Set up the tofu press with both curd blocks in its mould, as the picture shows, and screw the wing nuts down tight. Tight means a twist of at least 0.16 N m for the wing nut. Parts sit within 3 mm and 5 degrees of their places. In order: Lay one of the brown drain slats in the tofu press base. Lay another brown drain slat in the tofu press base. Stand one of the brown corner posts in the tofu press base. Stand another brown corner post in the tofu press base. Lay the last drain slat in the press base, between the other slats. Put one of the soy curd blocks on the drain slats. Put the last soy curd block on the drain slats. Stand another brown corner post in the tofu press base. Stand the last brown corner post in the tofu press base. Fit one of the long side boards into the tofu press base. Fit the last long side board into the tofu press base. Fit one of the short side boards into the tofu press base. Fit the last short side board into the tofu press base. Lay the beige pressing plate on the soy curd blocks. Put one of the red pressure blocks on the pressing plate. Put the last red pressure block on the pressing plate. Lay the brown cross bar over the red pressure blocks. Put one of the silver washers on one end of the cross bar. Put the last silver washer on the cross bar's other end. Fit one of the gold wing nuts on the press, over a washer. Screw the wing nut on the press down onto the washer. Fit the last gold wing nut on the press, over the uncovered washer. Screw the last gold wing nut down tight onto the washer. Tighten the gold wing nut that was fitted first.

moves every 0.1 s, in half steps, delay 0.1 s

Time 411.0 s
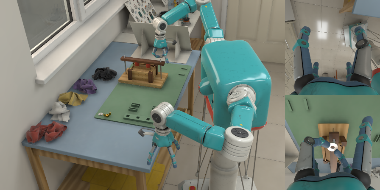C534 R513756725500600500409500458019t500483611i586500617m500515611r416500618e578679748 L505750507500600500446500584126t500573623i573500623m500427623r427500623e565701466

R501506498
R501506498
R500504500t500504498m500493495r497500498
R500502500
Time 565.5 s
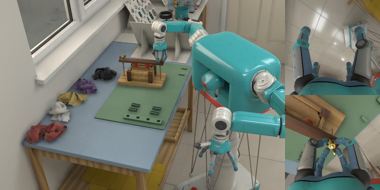C534 R512759724500600499582500443026t500480623i520500623m500520623r480500623e568727765 L558750495500600500416500555126t500573623i573500623m500427623r427500623e629698482

R500496500500532500500
R500496500500532500500
R499496502500532500500
R501496503500532500500
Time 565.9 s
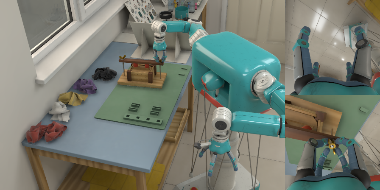C534 R512759724500600499566500425026t500480623i520500623m500520623r480500623e568727765 L558750495500600500416500555126t500573623i573500623m500427623r427500623e629698482

R502496501500532500500
R500496500500532500500
R500496500500530500500e499490502
R502496501500530500500
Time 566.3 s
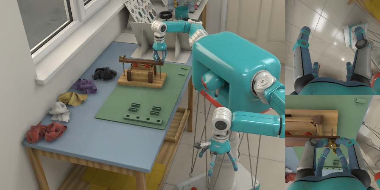C534 R511759724500600499546500411026t500480623i520500623m500520623r480500623e568726765 L558750495500600500416500555126t500573623i573500623m500427623r427500623e629698482

R502496501500532500500
R502496501500532500500t500501500
R502498501500532500500
R502496501500532500500
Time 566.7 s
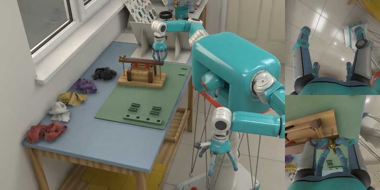C534 R511759724500600499524500403026t500480623i520500623m500520623r480500623e568726765 L558750495500600500416500555126t500573623i573500623m500427623r427500623e629698482

R502496501500532500500
R502496501501530498500
R502498501500494500500
hold
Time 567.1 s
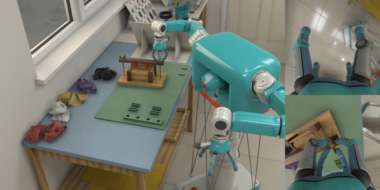C534 R511759724500600500504500400027t500480623i520500623m500521623r480500623e568725765 L558750495500600500416500555126t500573623i573500623m500427623r427500623e629698482

hold
hold
hold
R500496500500504500500
R500496500500510500500
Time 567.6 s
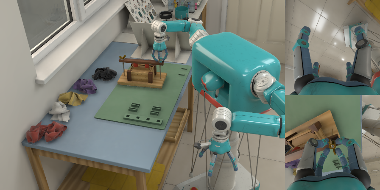C534 R511759724500600500511500401026t500481623i520500623m500520623r480500623e568726765 L558750495500600500416500555126t500573623i573500623m500427623r427500623e629698482

R500498500500514500500
R500498500500514500500
R502496501500514500500t500499500
R502496501500514500500t500500499
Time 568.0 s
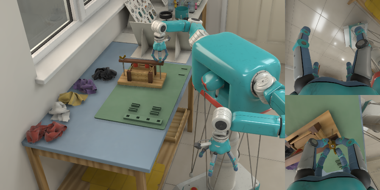C534 R511759724500600500501500400027t500480623i520500623m500520623r480500623e568725765 L558750495500600500416500555126t500573623i573500623m500427623r427500623e629698482

R500498500500496500500t500501500
Rt500501500
Rm500499500
hold
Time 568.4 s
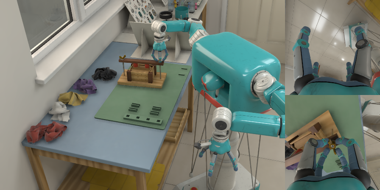C534 R511759724500600500503500400026t500480623i520500623m500520623r480500623e568725765 L558750495500600500416500555126t500573623i573500623m500427623r427500623e629698482

L500498500
R500498500500502500500
R500498500500506500500m500498500
R500498500500508500500
R500498500500510500500
R500498500500510500500
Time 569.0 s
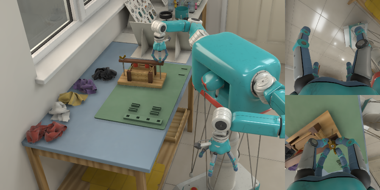C534 R511759724500600500498500400027t500480623i520500623m500520624r480500623e568725765 L558750495500600500416500555126t500573623i573500623m500427623r427500623e629698482

R500498500500510500500
R500498500500510500500m500498499
hold
R499498502500504500500
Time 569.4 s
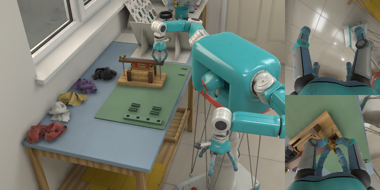C534 R511759724500600500492500400027t500480623i520500623m500520623r480500623e568725765 L558750495500600500416500555126t500573623i573500623m500427623r427500623e629698482

R499498502500504500500
R500498500500506500500
R500498500500506500500
R500498500500498500500m500498499 L500498500
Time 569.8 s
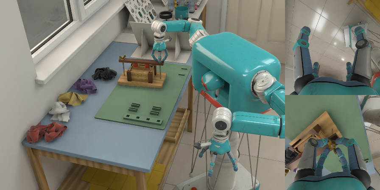C534 R511759724500600500490500401027t500480623i520500623m500520623r480500623e568725765 L558750495500600500416500555126t500573623i573500623m500427623r427500623e629698482

Rt500502499
hold
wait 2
R500498500500504500500
R500496500500506500500
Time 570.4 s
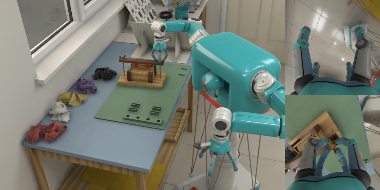C534 R511759724500600500492500400026t500480623i520500623m500520623r480500623e568725765 L558751495500600500416500555126t500573623i573500623m500427623r427500623e629698482

R499496502500506500500
R499498502500508500500
R500498500500508500500
R500498500500508500500
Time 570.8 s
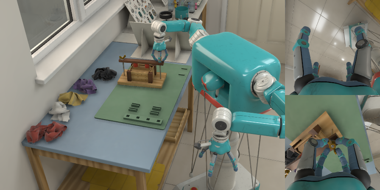C534 R511759724500600500487500401027t500480623i520500623m500520623r480500623e568725765 L558751495500600500416500555126t500573623i573500623m500427623r427500623e629698482

hold
R499498502500504500500
R499498502500504500500t500503500
hold
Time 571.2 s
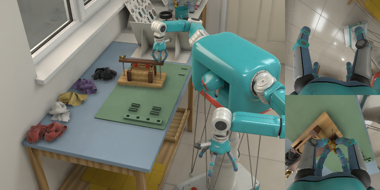C534 R511759724500600500485500401027t500480623i520500623m500520623r480500623e568725765 L558751495500600500416500555126t500573623i573500623m500427623r427500623e629698482

R500498500500504500500m500497499
R500498500t500502499
hold
hold
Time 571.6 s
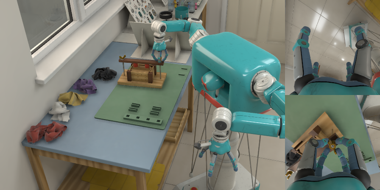C534 R511759724500600500484500401026t500480623i520500623m500520623r480500623e568725765 L558751495500600500416500555126t500573623i573500623m500427623r427500623e629698482

Rm500496499
Rt500502499
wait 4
Rm500496499
hold
hold
R500498500500498500500t500493499i508500500m500505499r491500500
R500498500500492500500t500484499i515500500m500514499r485500500
R500496500500488500500t500482499m500517499
R500492500500488500500t500488500m500516499
R502492501500492500500t500498500m500506500
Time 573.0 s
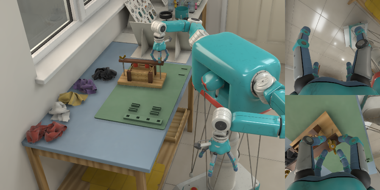C534 R511759724500600500491500400054t500465622i532500623m500532622r468500623e567725765 L558751495500600500416500555126t500573623i573500623m500427623r427500623e629698482

R502496501t500502501m500501501
Rm500498501
hold
hold
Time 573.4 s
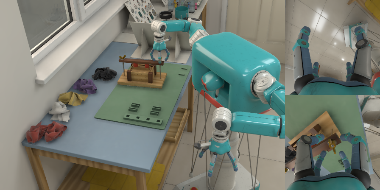C534 R511759724500600500493500400056t500465623i535500623m500535623r466500623e568725765 L558751495500600500416500555126t500573623i573500623m500427623r427500623e629698482

hold
R502486501e496508500 Le499510502
R499472502
R488462503
R473460508500502500500 L500494500
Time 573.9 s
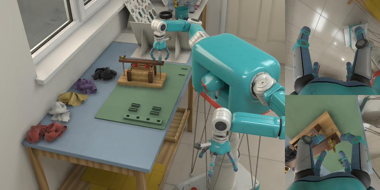C534 R511755724500600500493500400056t500465623i535500623m500535623r466500623e565725765 L558751495500600500416500555126t500573623i573500623m500427623r427500623e629700482

R453474512500508500500
R436486516500514500500
R430492520500518500500
R430492520499520502500
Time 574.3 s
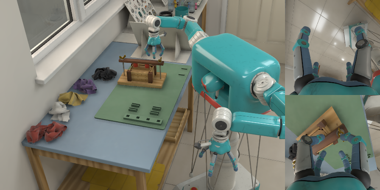C534 R500751727500600500486500401056t500465623i535500623m500535623r466500623e555719765 L558751495500600500416500555126t500573623i573500623m500427623r427500623e629700482

R431494522501520503500
R431496524502518501500
R429498522500518500500
R431498518499518502500
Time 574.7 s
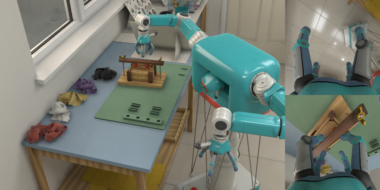C534 R484750732500600500472500404056t500465623i535500623m500535623r466500623e545713763 L558751495500600500416500555126t500573623i573500623m500427623r427500623e629700482

R434498517501520503500
R434500517502520501500
R431502518500514500500e453454477
R430502520499510502500
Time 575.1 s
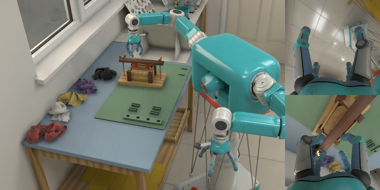C534 R469751736500600500458500409056t500465623i535500623m500535623r466500623e535705759 L558751495500600500416500555126t500573623i573500623m500427623r427500623e629700482

R437502519501506503500
R446502514
R461504509
R473504508
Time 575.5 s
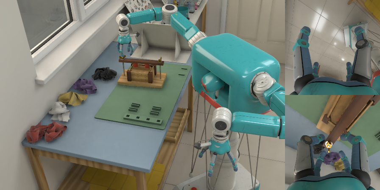C534 R456752739500600500455500411056t500465623i535500623m500535623r466500623e526695753 L558751495500600500416500555126t500573623i573500623m500427623r427500623e629699482

R489510506
R498514504
R501516503
R499512502
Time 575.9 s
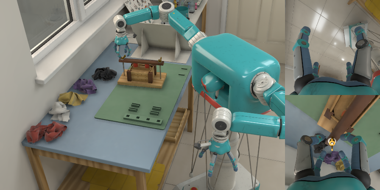C534 R453755741499600500455500411056t500465623i535500623m500535623r466500623e525693751 L558751495500600500416500555126t500573623i573500623m500427623r427500623e629700482

R500508500
R500506500
R500504500
R500502500
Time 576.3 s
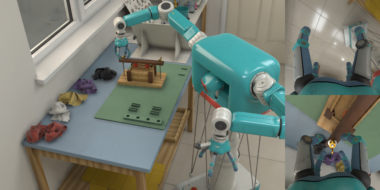C534 R453758740499600500455500411056t500465623i535500623m500535623r466500623e524692750 L558751495500600500416500555126t500573623i573500623m500427623r427500623e629700482

R500500500
R498500499
R500502500
hold
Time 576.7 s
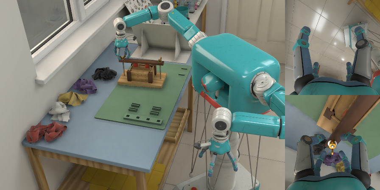C534 R453759740499600501455500411056t500465623i535500623m500535623r466500623e523691750 L558751495500600500416500555126t500573623i573500623m500427623r427500623e629699482

R502500501
hold
hold
Rt500504500i495500500m500496500r504500500
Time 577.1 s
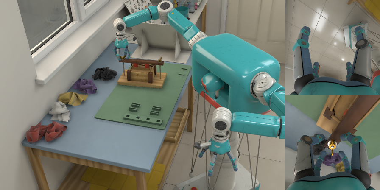C534 R453759740499600500455500411056t500465623i535500623m500535623r466500623e523691750 L558751495500600500416500555126t500573623i573500623m500427623r427500623e629700482

R502496501t500512500i488500500m500488500r512500500
Rt500512500i488500500
Rt500511500i489500500m500489500r511500500
Rt500505498i492500497m500494498r507500498
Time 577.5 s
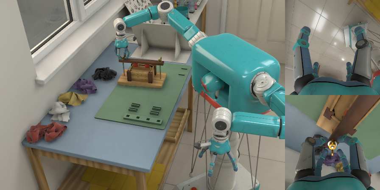C534 R453759740499600500455500411033t500477623i523500624m500524623r476500623e523692750 L558751495500600500416500555126t500573623i573500623m500427623r427500623e629700482

Rt500503500i497500500m500498500r503500500
Rt500504499i494500498m500495498r505500498
R503494499t500509497i487500495m500487495r512500495
R501494498500502500500t500501500i499500500m500499500r501500500
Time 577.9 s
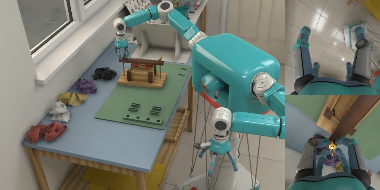C534 R453759740499600500455500411020t500483622i516500621m500517621r483500621e524692750 L558751495500600500416500555126t500573623i573500623m500427623r427500623e629700482

R501494498500512500500t500497501i504500502m500502502r497500502
R500496500500522500500t500495502i508500503m500506503r495500503
R500496500500526500500i504500502m500503502r497500502
R500496500500526500500
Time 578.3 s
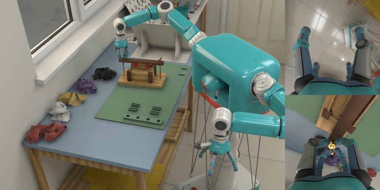C534 R453759740499600501443500418025t500481623i519500623m500519623r480500623e523691750 L558751495500600500416500555126t500573623i573500623m500427623r427500623e629700482

R502496501500520500500
R502496501500512500500r501500500
R502496501500508500500
R500496500500506500500
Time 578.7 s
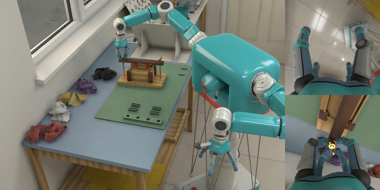C534 R453759740500600501434500425026t500480623i520500624m500520623r480500624e523691750 L558751495500600500416500555126t500573623i573500623m500427623r427500623e629700482

R500498500500506500500
R500498500500506500500
R502498501500506500500
R502498501500508500500
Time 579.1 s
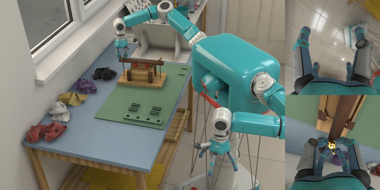C534 R453759740500600501431500428026t500480623i520500624m500520623r481500624e523691749 L558751495500600500416500555126t500573623i573500623m500427623r427500623e629700482

R502496501500508500500
R502496501500506500500
R500496500500506500500
R500496500500506500500
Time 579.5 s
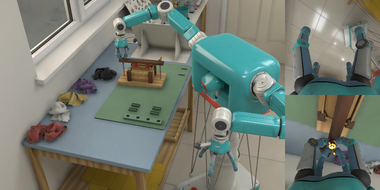C534 R453759740500600501427500431026t500480623i520500624m500520623r481500624e523691749 L558751495500600500416500555126t500573623i573500623m500427623r427500623e629700482

R503498499500508500500
R503498499500508500500
R503496499500506500500
R501496498500506500500
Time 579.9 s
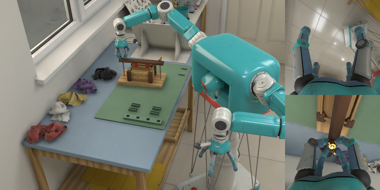C534 R453759740500600501424501435027t500480623i520500624m500520623r481500624e523691749 L558751495500600500416500555126t500573623i573500623m500427623r427500623e629700482

R501496498497508501500
R503496499497508501500
R503496499500508500500t500501500
R503498499500506500500m500499499
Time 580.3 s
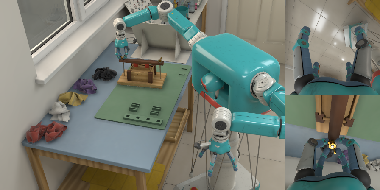C534 R453759740499600500420500439027t500480623i520500624m500521624r481500624e523691750 L558750495500600500416500555126t500573623i573500623m500427623r427500623e629700482

R503498499500506500500
hold
Rt500501500
R502498501500500500500
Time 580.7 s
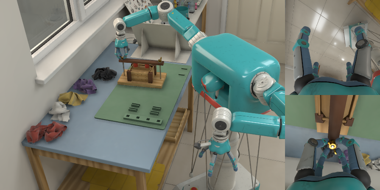C534 R453759740499600501419500441028t500480623i520500624m500521623r481500624e523692750 L558751495500600500416500555126t500573623i573500623m500427623r427500623e629700482

Rt500502500m500497500
hold
Rm500497499
hold
Rt500499499i502500500m500499499r497500500
R500498500500496500500t500489499i511500500m500508499r489500500
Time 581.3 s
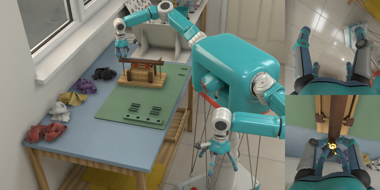C534 R453759740499600501420500440027t500480624i520500624m500521623r480500624e523692750 L558751495500600500416500555126t500573623i573500623m500427623r427500623e629700482

R500496500500490500500t500482499i515500500m500515499r485500500
R500494500500488500500t500481499m500517499
R500492500500488500500t500492500m500511500
R502492501500492500500t500500501m500503500
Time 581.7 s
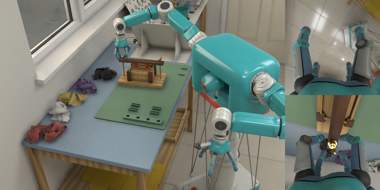C534 R453758740500600501425500434060t500462622i534500624m500536622r467500624e523691749 L558751495500600500416500555126t500573623i573500623m500427623r427500623e629700482

Rt500503501
hold
hold
R500484500t500497500i503500500m500503501r496500500e506526507 Le500512500
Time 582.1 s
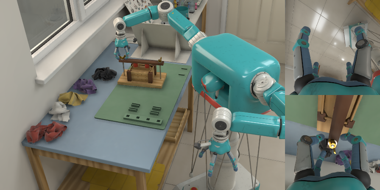C534 R453758740500600501426500433057t500465623i535500624m500535623r465500624e523692750 L558751495500600500416500555126t500573623i573500623m500427623r427500623e629700482

R500468500t500489500i512500500m500511501r488500500
R502452501t500481500i520500500m500519501r480500500
R503438497t500478500i525500500m500525500r475500500
R510438482t500474499i527500499m500527499r473500499
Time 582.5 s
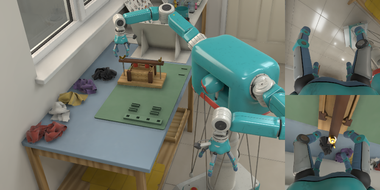C534 R453749740499600501426500433091t500447624i552500624m500552624r448500624e525696751 L558750495500600500416500555126t500573623i573500623m500427623r427500623e629701482

R512442464t500482500i520500499m500521499r480500499
R514462443t500490500i512500499m500512499r488500499
R515480430t500495499
R519492426t500497499
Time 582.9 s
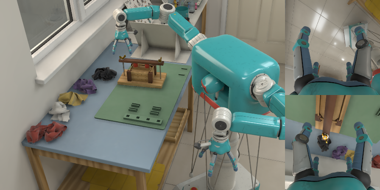C534 R456741729499600501426500433126t500429624i573500623m500573623r427500623e524695751 L558751495500600500416500555126t500573623i573500623m500427623r427500623e629701482

R522494424t500498500
R526494426
R527492427
R527492429
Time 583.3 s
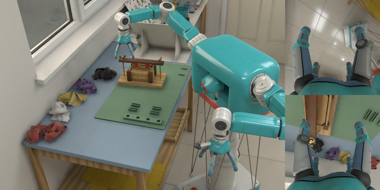C534 R461740712500600501426500433126t500427623i573500623m500573623r427500623e523692749 L558751495500600500416500555126t500573623i573500623m500427623r427500623e629701482

R525490428
R526490426
R524490425
R524492425e484470471
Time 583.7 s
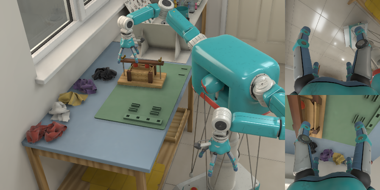C534 R466739696499600501426500433126t500427624i573500623m500573623r427500623e521684743 L558751495500600500416500555126t500573623i573500623m500427623r427500623e629701482

R525494428
R525496428
R525494428497500501500
R523492427
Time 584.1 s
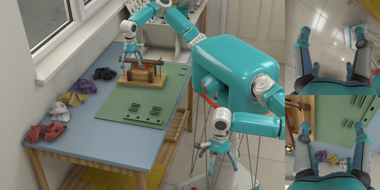C534 R471738680499600501426500433126t500427624i573500623m500573623r427500623e517677736 L558751495500600500416500555126t500573623i573500623m500427623r427500623e629701482

R520488428
R517488435
R516490444
R514492458
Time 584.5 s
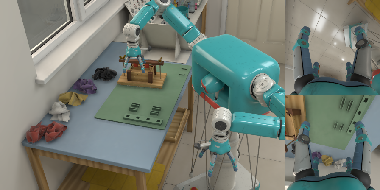C534 R475737665499600500426500433126t500427624i573500623m500573623r427500623e514670725 L558751495500600500416500555126t500573623i573500623m500427623r427500623e629701482

R513494471
R509496484
R504496495
hold
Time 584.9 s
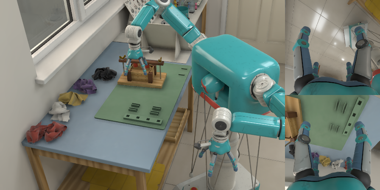C534 R477736661499600500426500433126t500427624i573500623m500573623r427500623e513669722 L558751495500600500416500555126t500573623i573500623m500427623r427500623e629701482

hold
hold
hold
hold
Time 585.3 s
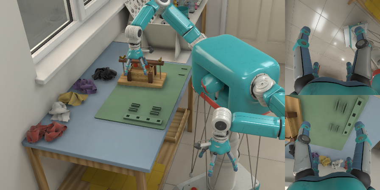C534 R477736661499600500426500433126t500427624i573500623m500573623r427500623e513669722 L558751495500600500416500555126t500573623i573500623m500427623r427500623e629701482

hold
hold
hold
hold
